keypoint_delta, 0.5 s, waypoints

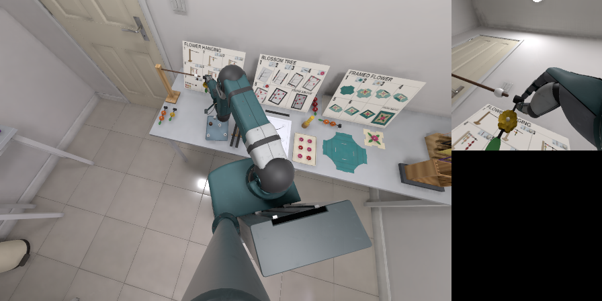R -110 664 707, -40 16 90, 1 -98 18, 4, tips 16 33 124, 16 60 125, 6 45 63. Base. Camera 915, 0 93 36, 100 0 0

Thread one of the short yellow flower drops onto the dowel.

R493501502498494501497502499t501509497i501491497m500500500 B500500500
